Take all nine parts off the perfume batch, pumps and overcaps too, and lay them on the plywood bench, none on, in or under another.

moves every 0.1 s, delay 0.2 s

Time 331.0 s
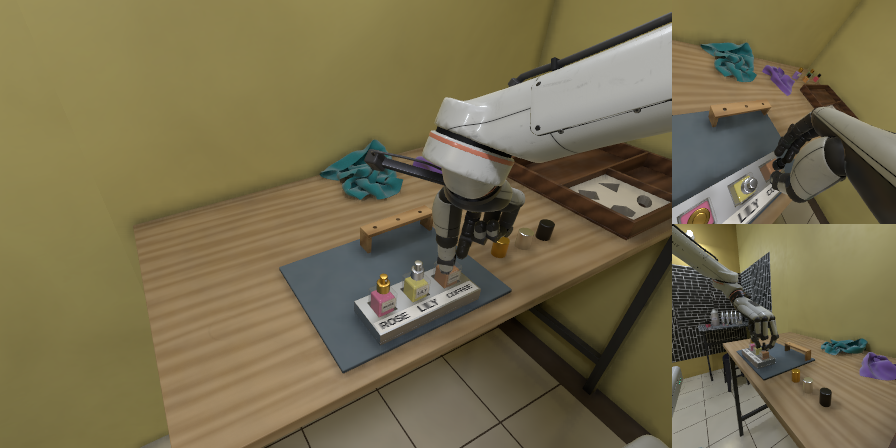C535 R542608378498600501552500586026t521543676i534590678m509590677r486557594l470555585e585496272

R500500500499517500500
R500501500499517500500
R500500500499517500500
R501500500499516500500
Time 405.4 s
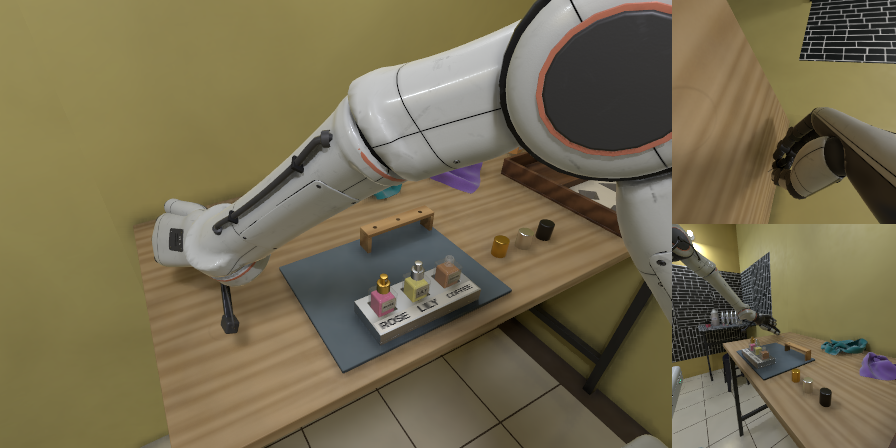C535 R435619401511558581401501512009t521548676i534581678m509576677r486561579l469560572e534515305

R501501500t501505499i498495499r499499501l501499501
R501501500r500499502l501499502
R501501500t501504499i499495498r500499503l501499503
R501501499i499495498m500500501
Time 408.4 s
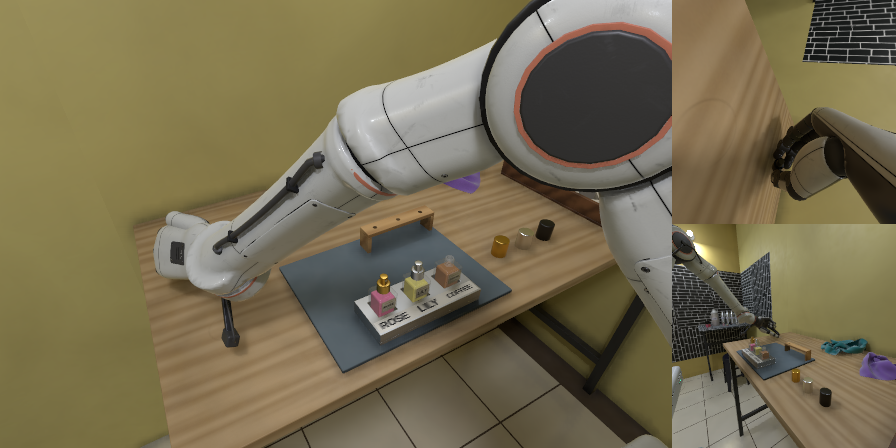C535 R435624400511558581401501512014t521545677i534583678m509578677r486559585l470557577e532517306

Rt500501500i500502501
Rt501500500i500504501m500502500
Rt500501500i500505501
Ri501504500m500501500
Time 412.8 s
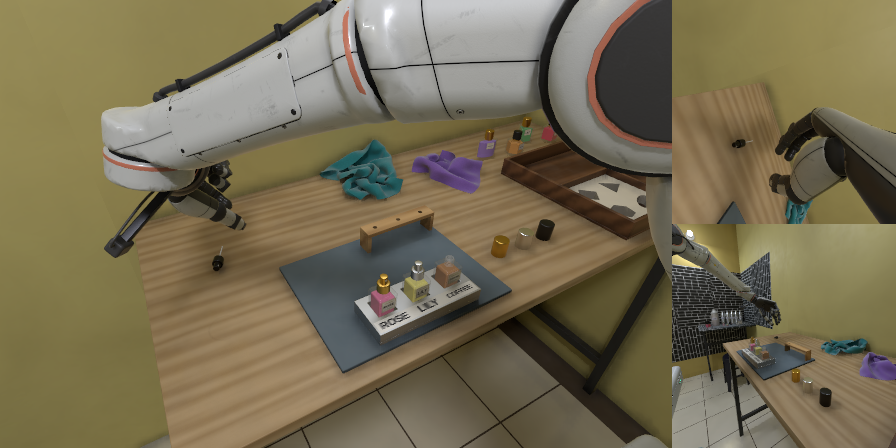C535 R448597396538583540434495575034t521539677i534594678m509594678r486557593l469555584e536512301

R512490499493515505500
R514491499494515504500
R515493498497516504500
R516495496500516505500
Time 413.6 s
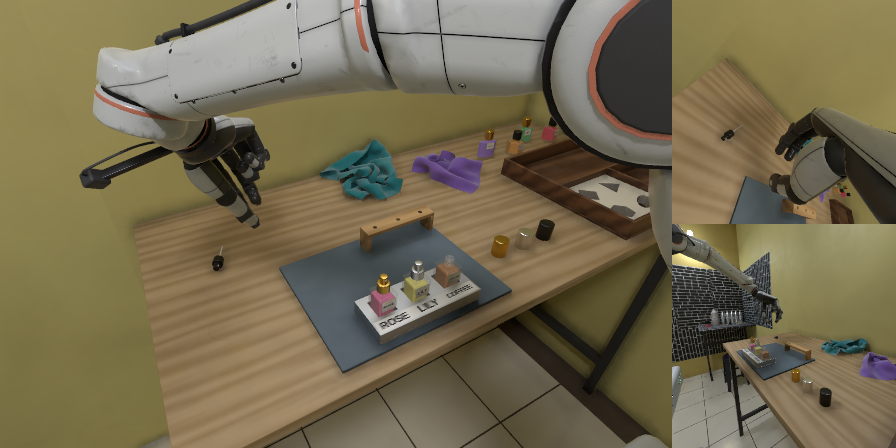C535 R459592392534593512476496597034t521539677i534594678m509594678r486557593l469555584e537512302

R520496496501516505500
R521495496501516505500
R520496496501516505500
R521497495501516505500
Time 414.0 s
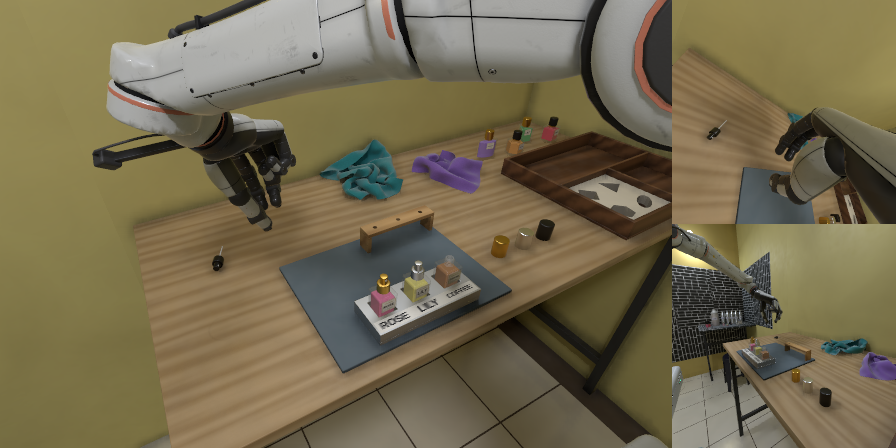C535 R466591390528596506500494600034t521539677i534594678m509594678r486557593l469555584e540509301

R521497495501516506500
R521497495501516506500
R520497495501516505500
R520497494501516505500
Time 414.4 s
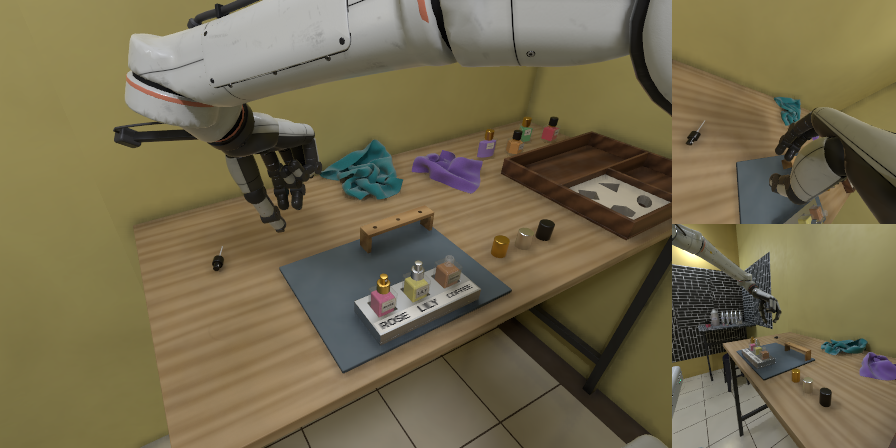C535 R474590387519598502525493597034t521539677i534594678m509594678r486557593l469555584e544507300

R521497495501516505500
R522497495501517505500
R521497495501516506500
R520496494501516506500
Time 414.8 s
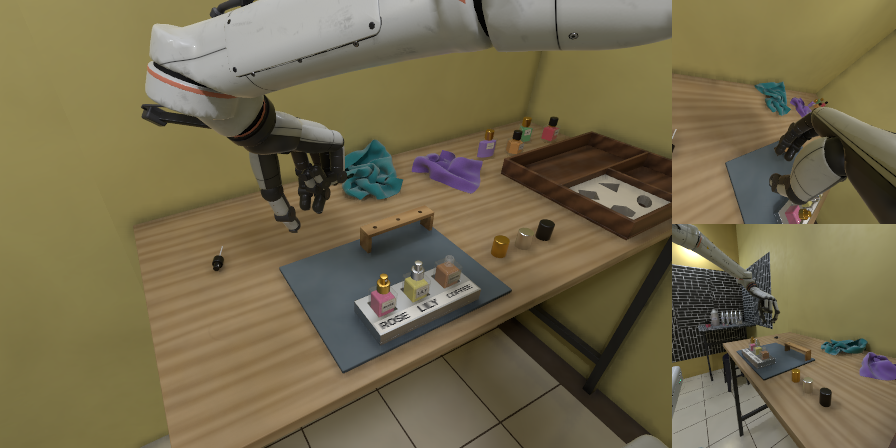C535 R482590385511599500548495587034t521539677i534594678m509594678r486557593l469555584e548505298

R521497494500516505500
R520499494500516505500
R520500494500517503500
R520499494500517501500
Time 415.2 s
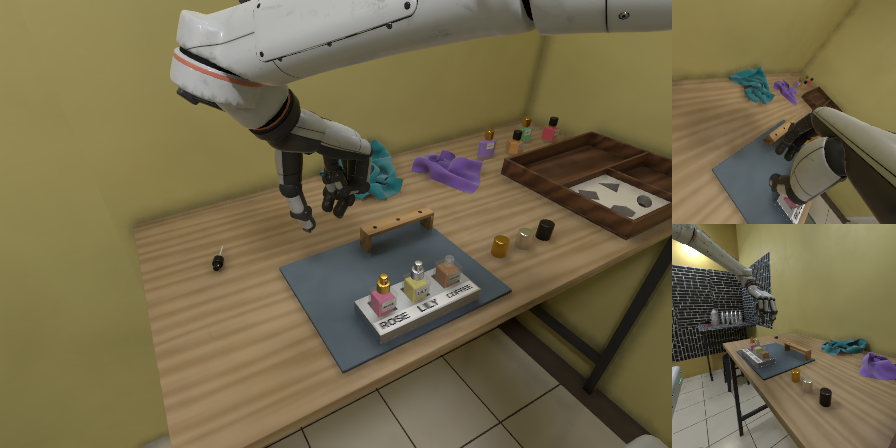C535 R490589382501600500569499573034t521539677i534594678m509594678r486557593l469555584e553503297

R520500494500517499500
R521501494500517499500
R521502494499517499500
R521502494499517499500
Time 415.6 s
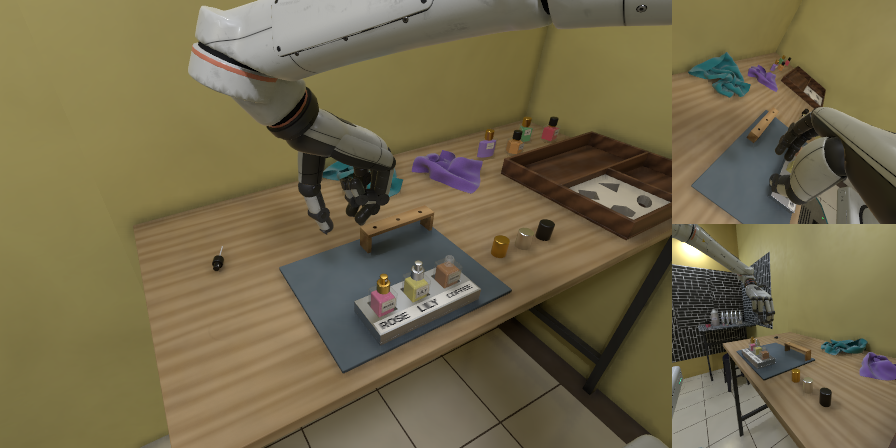C535 R498589379499600501585500552034t521539677i534594678m509594678r486557593l469555584e554502297

R521502494499517499500
R521502494499517499500
R521502494499517499500
R521502494499517500500
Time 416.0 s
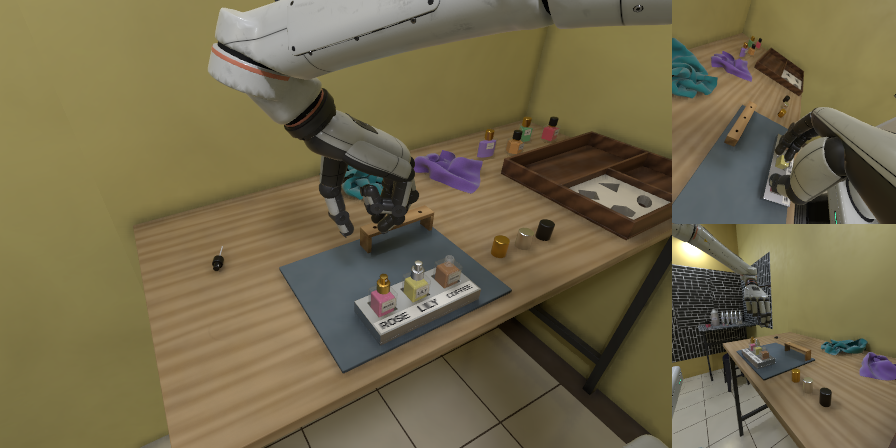C535 R507590377499600501596500529034t521539677i534594678m509594678r486557593l469555584e555502298

R520501494500517500500
R520501494500517499500
R520501494499517499500
R520502494499518500500
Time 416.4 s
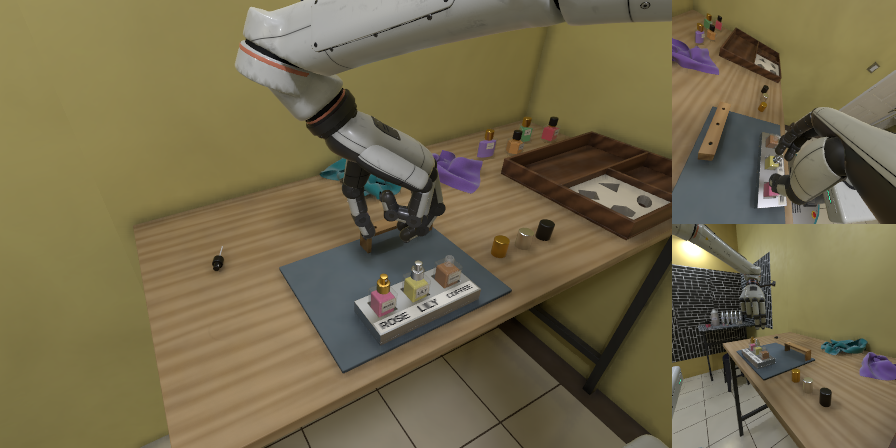C535 R515591374499600502600501503034t521539677i534594678m509594678r486557593l469555584e557502299

R520502494499517500500
R520504494499516499500
R515510495500513499500
R510516496500508500500
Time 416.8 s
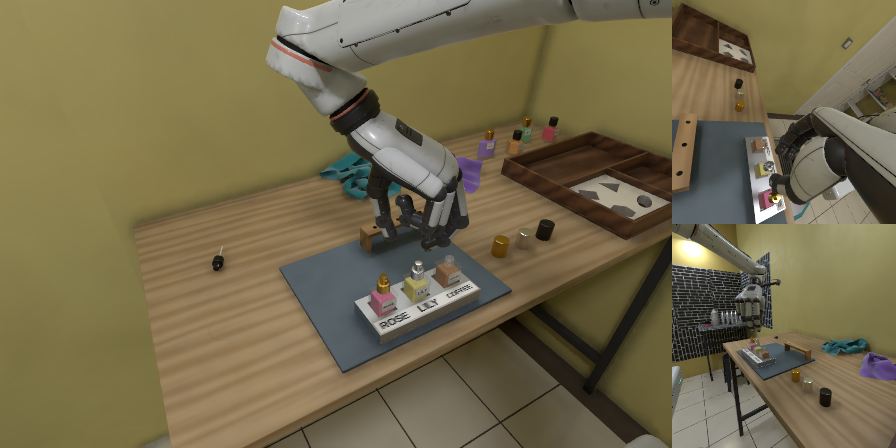C535 R524592371499600501597501477034t521539677i534594678m509594678r486557593l469555584e559502301

R506517498499504500500
R504513499
R502507500
hold
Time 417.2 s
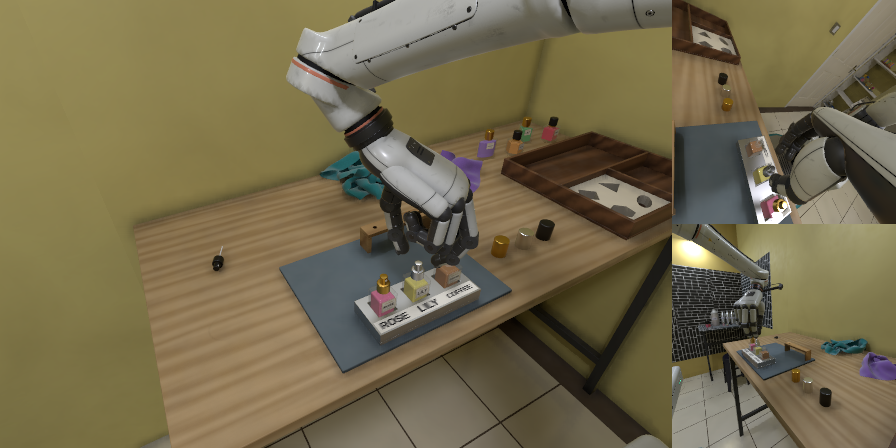C535 R527599370500600501594500466034t521539677i534594678m509594678r486557593l469555584e559502302

hold
R501502499
R501506499t500501500i500499500m500499500
R501509500500499500500t500505499r500500499l501501499
R500511500t500502500i500499500m500499500r500500501l501501500
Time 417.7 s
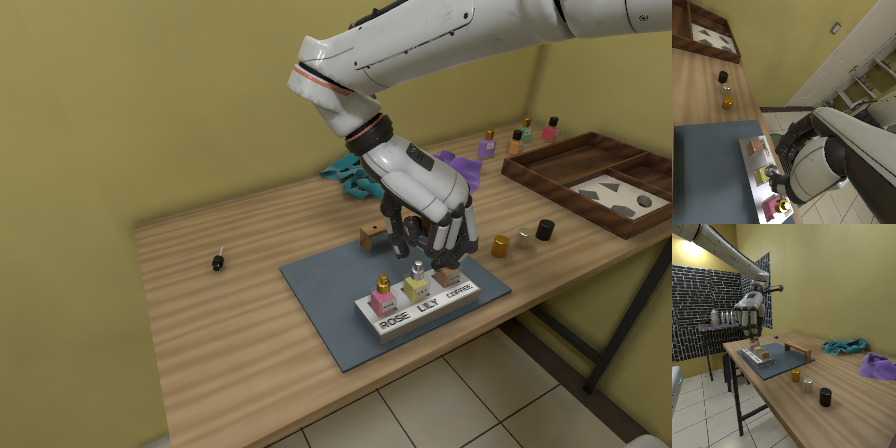C535 R527600370500600501594500466034t521539677i534594678m509594678r486557593l469555584e559502303

R500512500t500502500r500501500
R501512500t500503500i500499500m500499500r500501497l500500498
R501509500t501500500i500501500m501500500r499500500l500500501
R501505500t500503499i500498500m500498500r500500499l500500499
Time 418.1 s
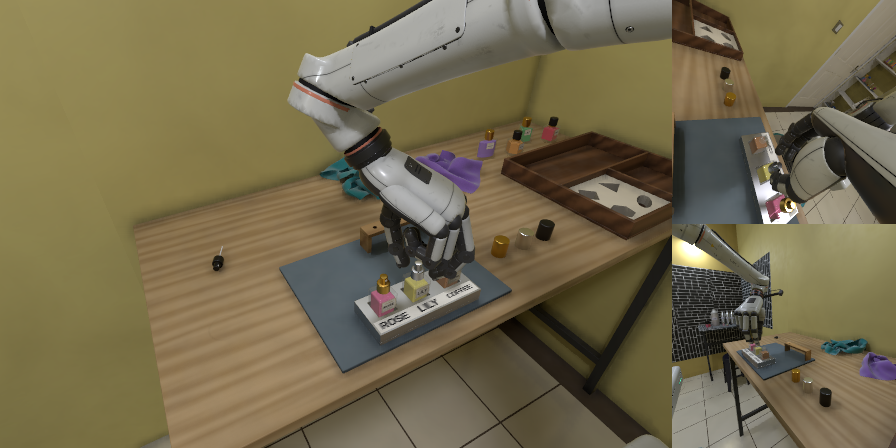C535 R527605370500600500594500467030t521541676i534593678m509593678r486557594l470556584e558503304

Rt500498500m500499500r500500502l500500502
Rt500502500i500499500r500500501l501500500
Rt500498500l500500501
Rt500498500
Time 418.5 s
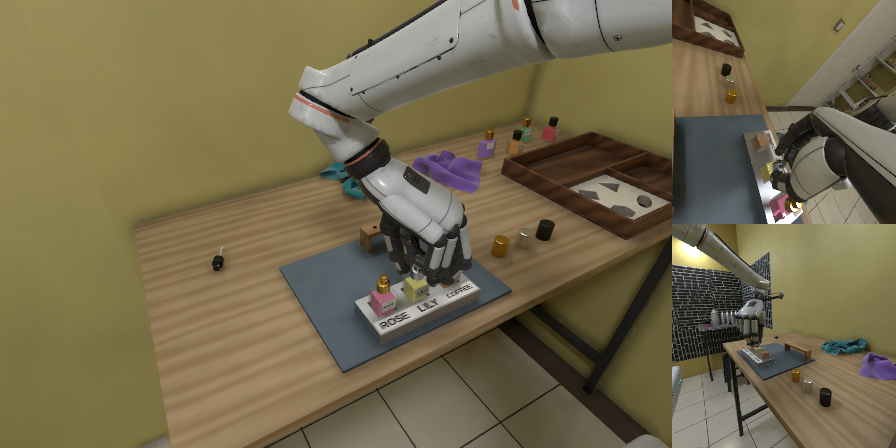C535 R527608370500600500594500467027t522543676i534591678m509592678r486557593l470556584e557503305

hold
hold
R501500499l501500500
hold
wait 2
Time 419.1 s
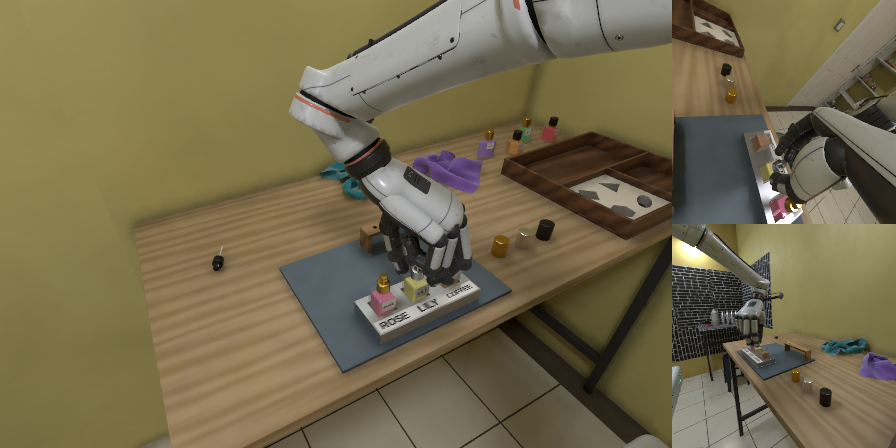C535 R527608370500600500594500467029t521541676i534592678m509592678r486557594l470556584e557503305

Rt500503500i500496500m500496500
hold
Rt500503500i500496500m500496500
Rt500503500i500496500m500496500
Ri500496500m500496500
Rt500503500i500495500m500496500
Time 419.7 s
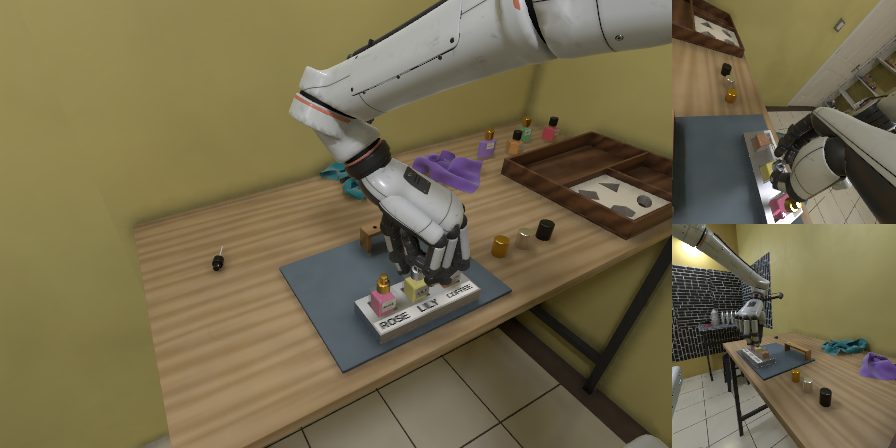C535 R527608370500600500594500467022t522544676i534588678m509588678r486557594l470556584e557503305

Rt500498500i500495500m500496500
Ri500495500m500496500
Ri500499500m500496500
Rm500495500
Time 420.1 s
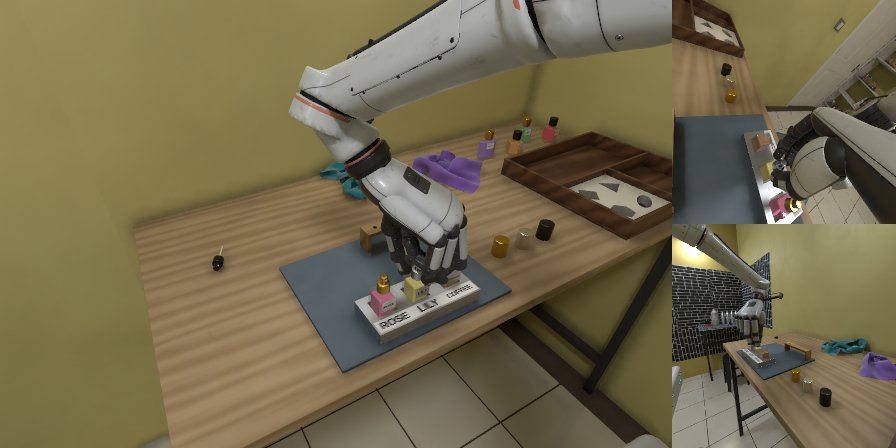C535 R527608370500600500594500467016t522545676i534583678m509583678r486557594l470556584e557503305

Rm500495500
Rt500501500i500499500m500500499
Rt500510498i499495498m500497498r500500498l500500498
Rt501515496i498492497m500495497r500500496l501500496
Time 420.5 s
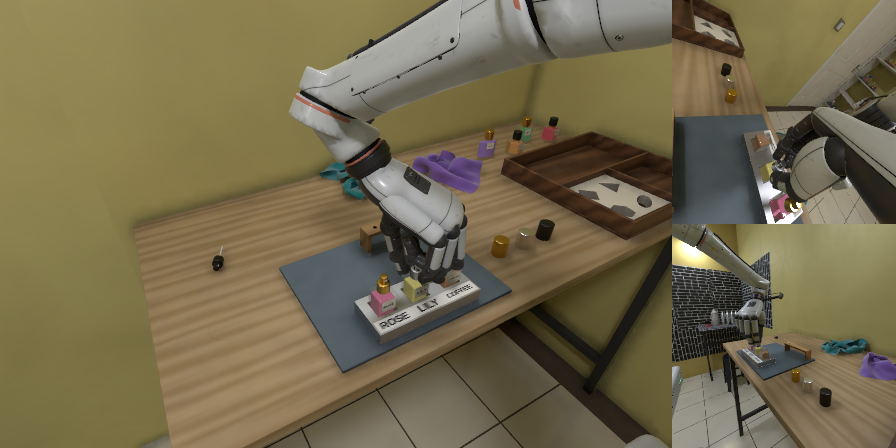C535 R527608370500600500594500467015t522543676i534582678m509577678r486557594l470556584e557503305

Rt501517495i498491497m499493497r500500496
Rt502519494i498490496m499492496r500500496l501501496
Rt502520494i498489496m499492496r500500496l501501496
Rt502521494i497488496m500491496r500501496
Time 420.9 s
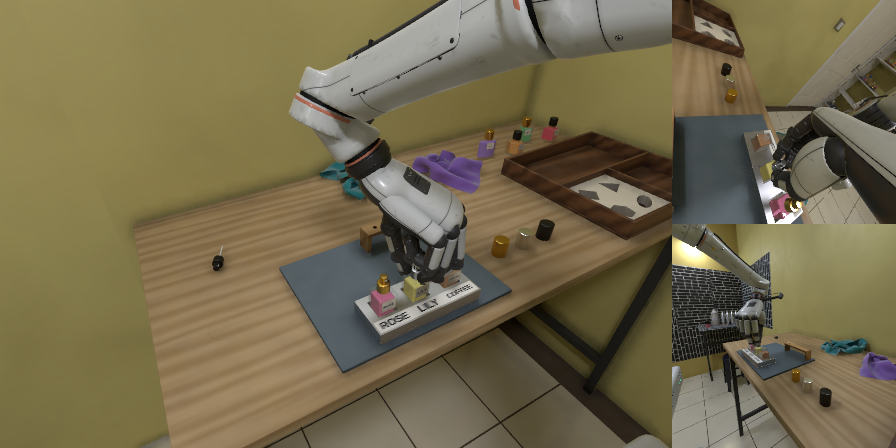C535 R527608370500600500594500467010t521547676i534580678m509577677r486557590l470556581e557503305

Ri497488496m500491496r500501496l500501497
R500499500500498500500t503522493i497486495m499490495r500501496l500501497
R501499499500494500500r500501496l500501497
R501499499501490500500t503523492m499489495r499501497l500501497
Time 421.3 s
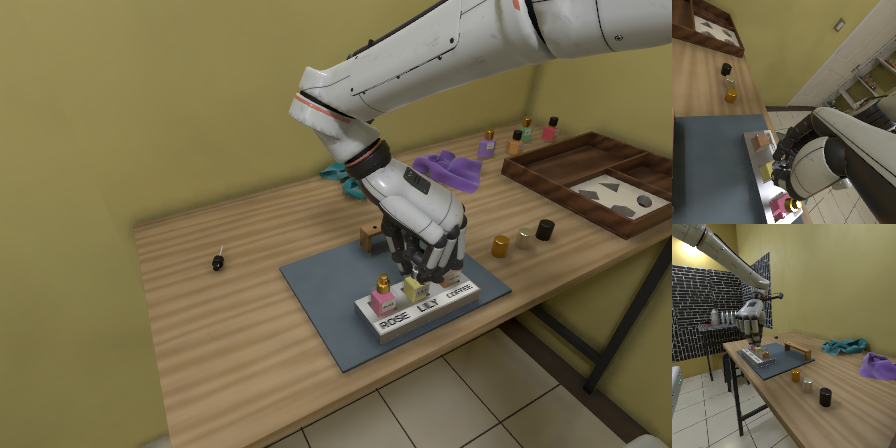C535 R527608370500600500594500467009t521547676i534580678m509576677r486558585l470557577e557503305

R501499500501486500500t503524492i497485495r499501497
R501499499500484500500m500492496r499502498l500501499
R501499499500483500500t501525491i496484493l500501499
R502499500500483500500i495482493r500502499
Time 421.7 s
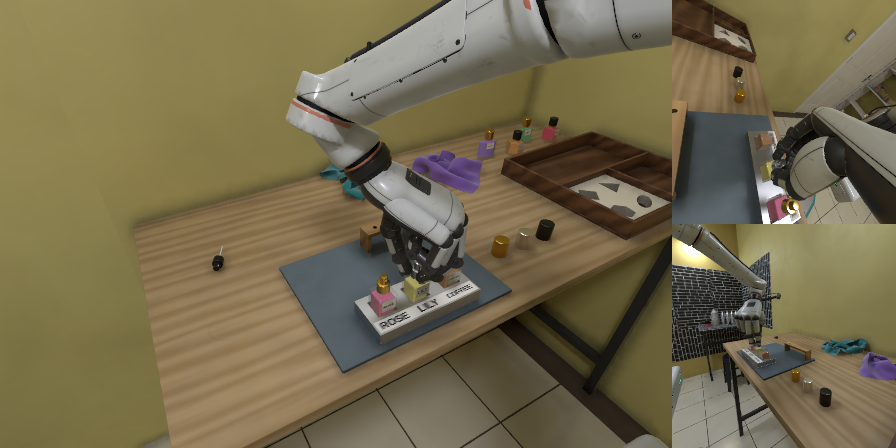C535 R527608370500600501598500481008t523548676i535581678m508573676r486559581l469559573e558502302

R501499499500483500500t499524491m500495498
R501499499500483500500
R501499500500483500500t498526490i496479492
R502499500500483500500t497526490m500495497
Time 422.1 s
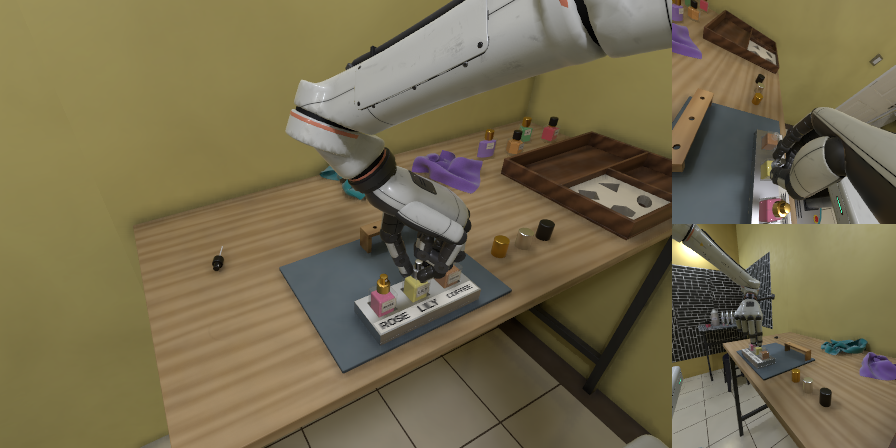C535 R527608370500600500600500506007t525549676i534582679m508571675r486561579l469560572e561500297

R501499500501483501500t497527490i495478491
R501499500501483501500m500497498
R501499499500483500500
R501499499500483500500
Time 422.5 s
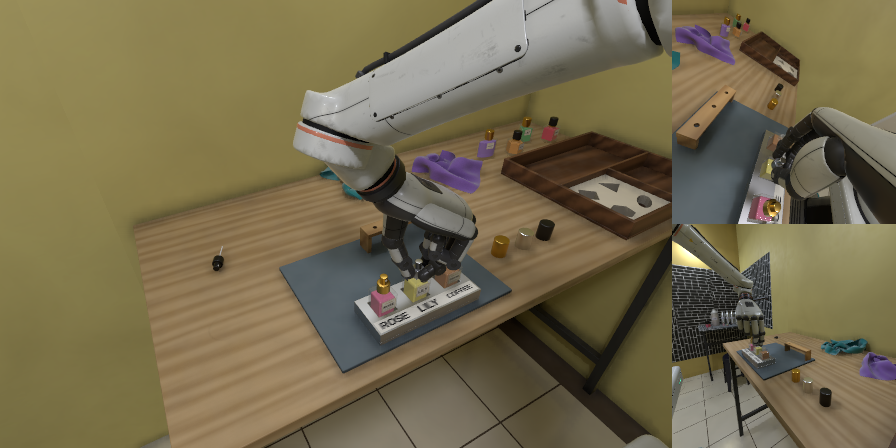C535 R527608370500600500595500532005t523550675i534583679m508569674r486561579l469560572e566498292

R501498499500483500500i496477490m500499499
R501499499500483500500
R501499499501483500500
R501499500501483501500t505524491i496476491m500499500
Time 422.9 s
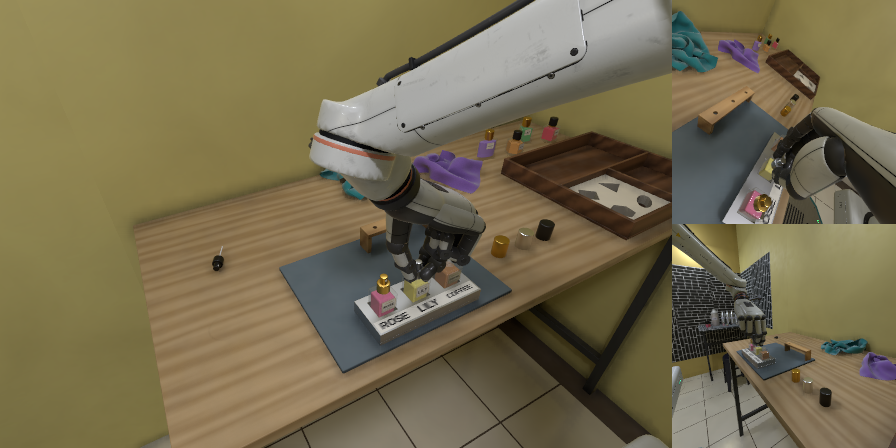C535 R527608370500600500584500555004t519551675i533583679m508569674r486561579l469560572e571497287

R501498500500483501500
R501498500500484500500
R501499500500484500500t507526491i494475490m500495499
R501499499500483501500
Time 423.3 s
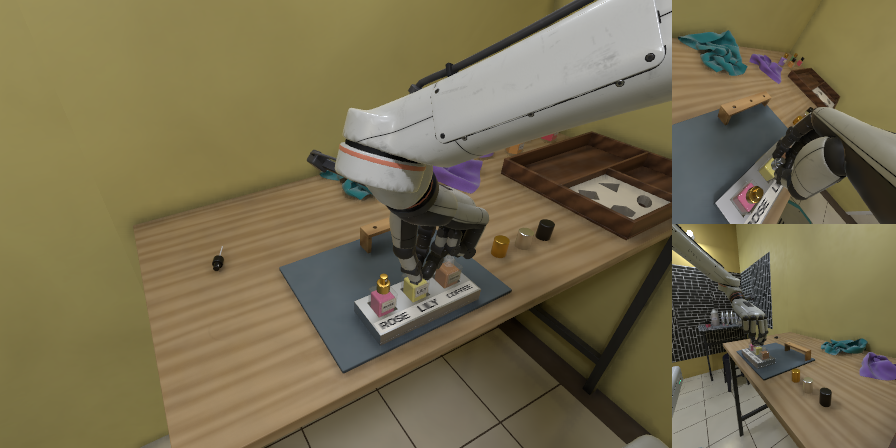C535 R527608370500600500567500575003t517552674i535582679m508570675r486561579l469560572e577496281

R501499499500483501500t509527491i493475490
R501499499501484500500m499492495
R501499500501484500500
R501500500500484501500t510526491
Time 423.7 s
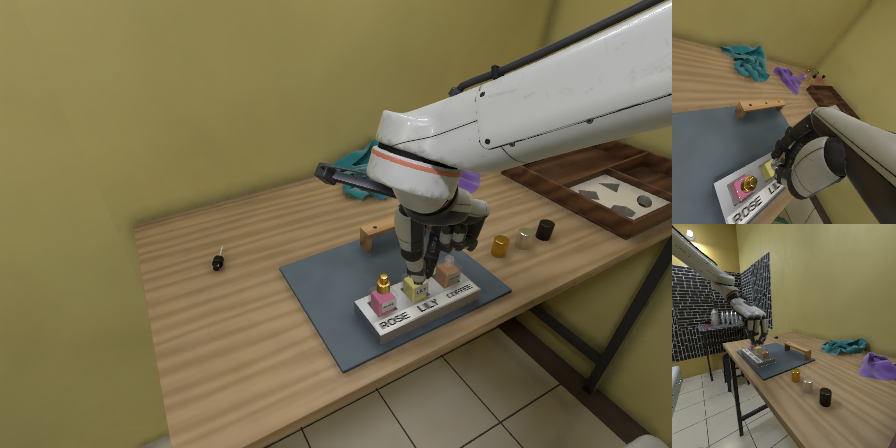C535 R527608370500600500545500589001t517552675i537581679m509569675r486561579l469560572e583495275

R501500500500483501500
R501499499500483500500
R501499499500483500500t511526490i492475489
R501499500500484501500
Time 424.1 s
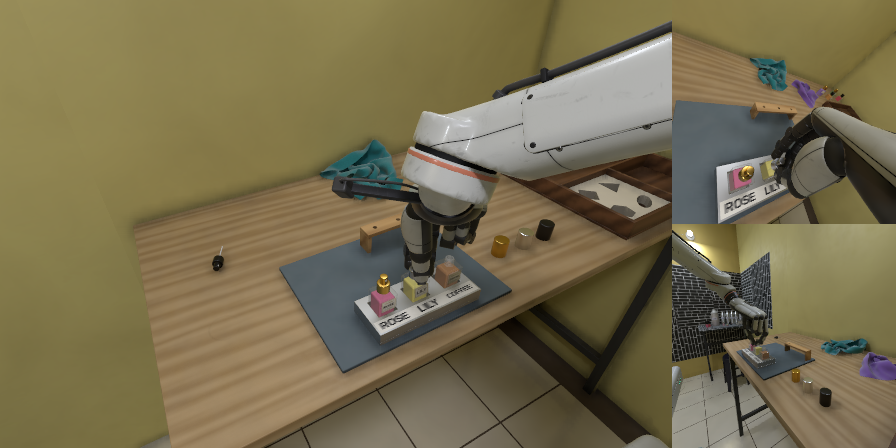C535 R527608370500600500522500598001t517552675i537581679m508567674r486561579l469560572e588496270

R502500500500484501500
R501499500500483500500t512527490i492474489
R501499499500483500500
R501500500500484501500
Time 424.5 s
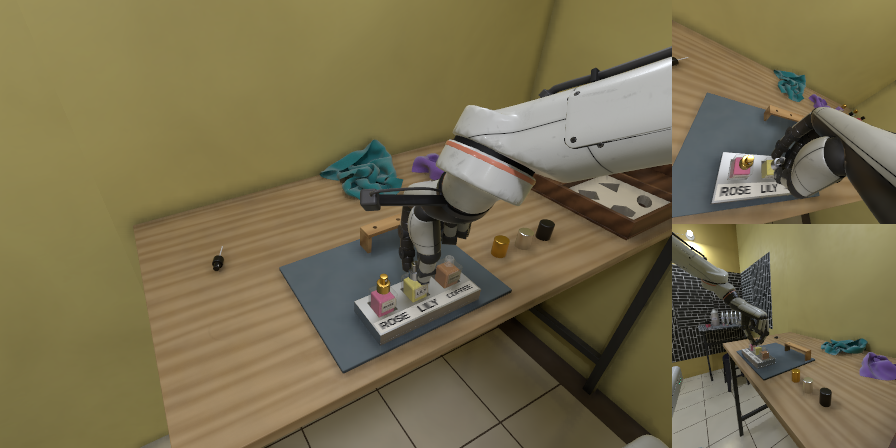C535 R527608370500600500496500600001t518552675i537581679m508567674r486561579l469560572e591497265

R502500500500484501500t513526490i490473488
R501500500499484500500
R501500500499485500500
R501500500500486501500
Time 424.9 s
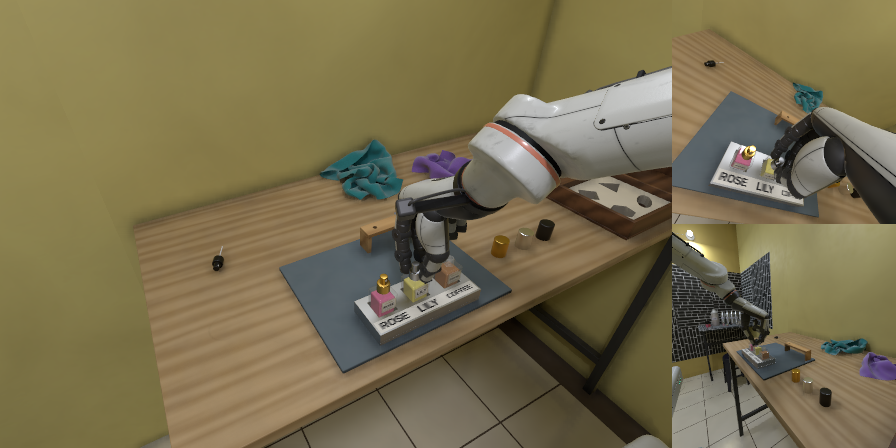C535 R527608370500600500470500596000t518552675i538581679m508564672r486561579l469560572e592497261

R502500499500485501500t514527490
R501500499499485501500
R501500500499485500500
R501500499499484500500
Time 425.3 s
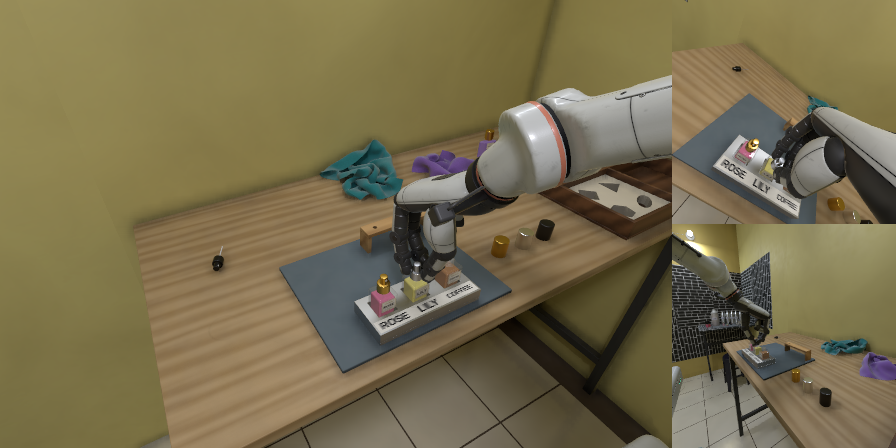C535 R528608370500600501449499586000t520551675i536582679m508563672r486561579l469560572e590497260

R500500499499483501500
R500500499499483501500
R500500499499483500500
R500500499499483500500
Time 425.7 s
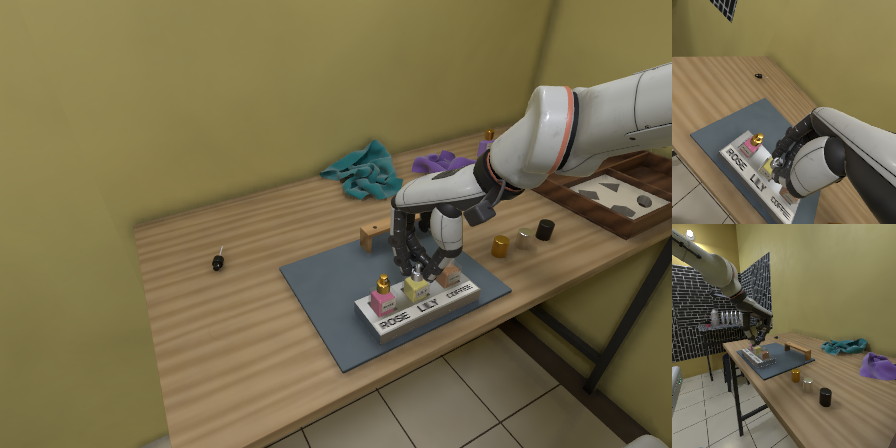C535 R528608370500600501430500571001t522550676i536582679m508563671r486561579l469560572e587497263

R500500500498484501500
R500500500498483501500
R500500499499483500500
R500500499499483500500
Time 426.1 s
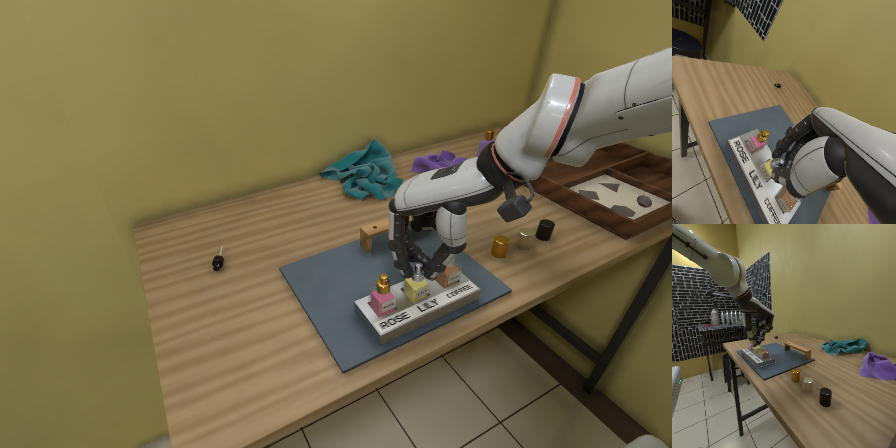C535 R528608370500600501414500552001t522550676i536582679m508563671r486561579l469560572e584496268

R501500499499483500500
R501500499498484500500t512528489i492471487
R501500499498483500500
R501500499499483500500
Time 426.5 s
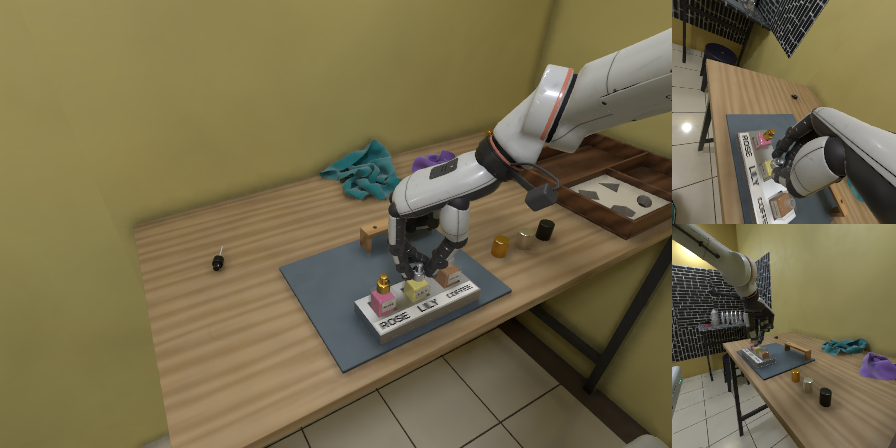C535 R527608371500600501403500525001t522550676i536582679m508563671r486561579l469560572e581495278

R501500498499483500500
R501500498499483500500
R501500498498483500500
R501500498498483500500
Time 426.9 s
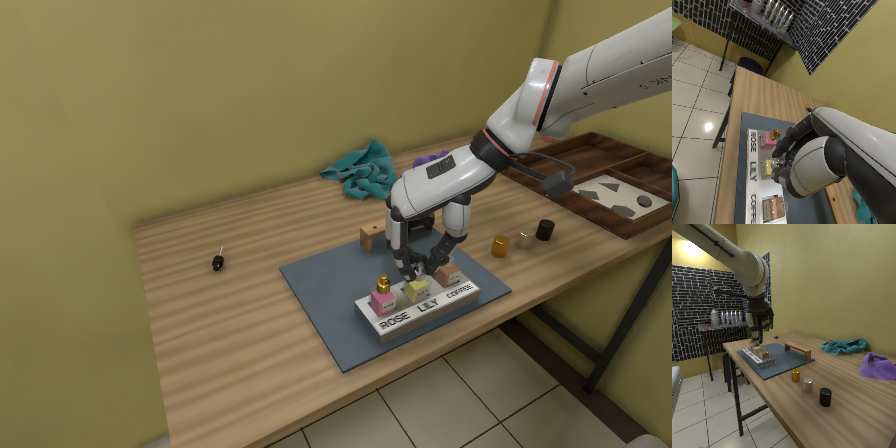C535 R527608371500600501400500502001t522550676i536583679m508563671r486561579l469560572e580496284

R501500498499483499500
R501500498499484499500
R501500498499483499500
R501500499498483500500
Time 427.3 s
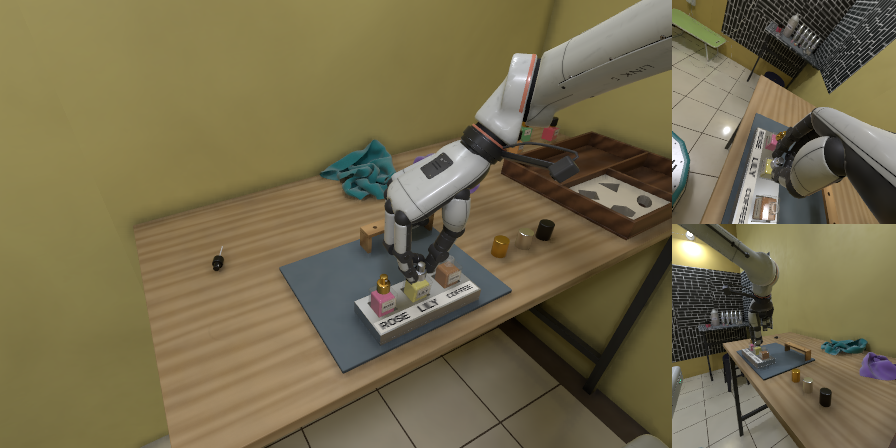C535 R527608371500600501403500477001t522550676i536583679m508563671r486561579l469560572e578497292

R501500499498483500500
R502500499499484499500
R501500498499484499500t512527490i492470487m500499500
R501499498499483499500
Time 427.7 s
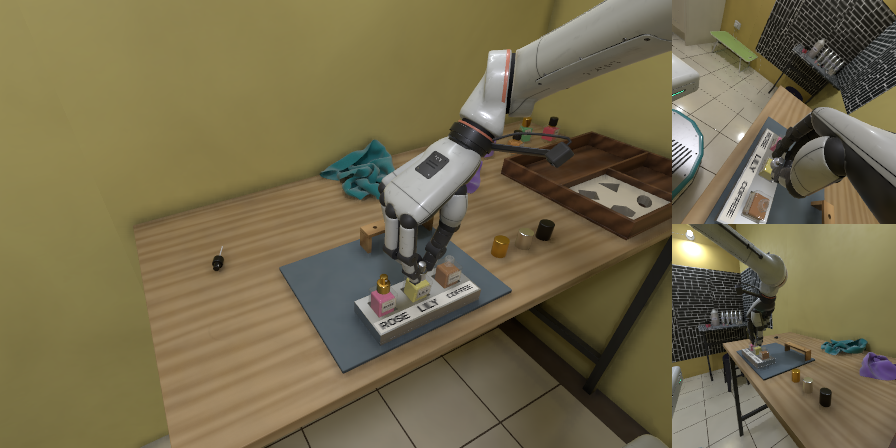C535 R527608371499600501412500453001t522550676i536582679m508562671r486561579l469560572e576498300

R501499499499483499500t512528489i497472489
R501500499499484499500t504528489i505475491
R501500498499487499500t499528490i503473490
R501500497499490499500i499471488
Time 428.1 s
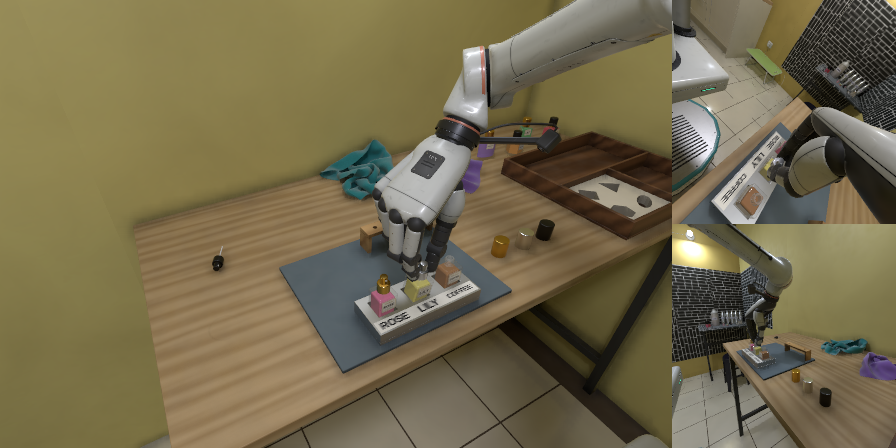C535 R527607371500600501427500432001t531549676i525583679m507560670r486561579l469560572e574500306

hold
R501500498500499500500i494470487
R501500498500500500500
hold
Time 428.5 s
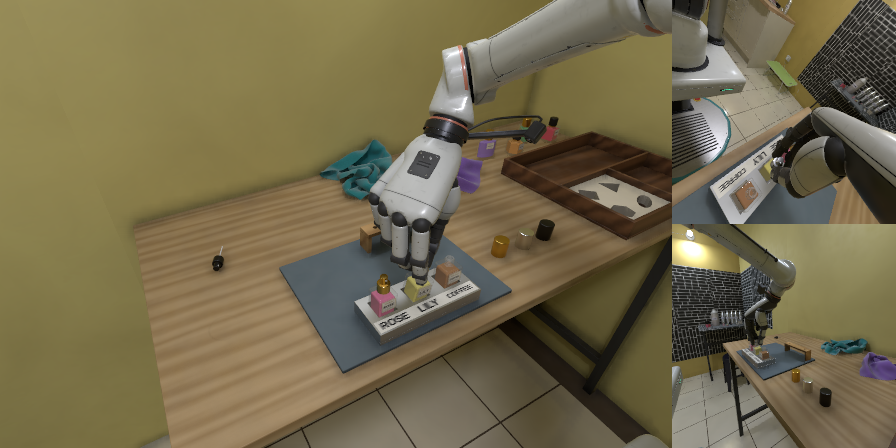C535 R527607371500600500438500421000t523550676i537582679m508561671r486561579l469560572e572502309

Ri501473489m500502501
hold
Rt502516495i500485495m500501500
Rt501501500i494498499m500498499
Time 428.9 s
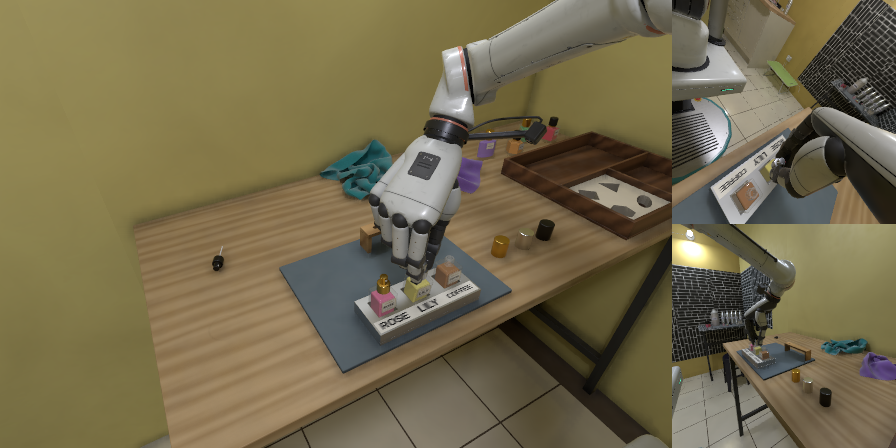C535 R527608370500600500438501421002t525549676i529584680m508560670r486561579l469560572e572502309

Rt501499500i494501500m500499499
R501499499t501498500i497501500m500500499
Rt501498500i499502500m500503500
Rt501498500i499502500m500504501
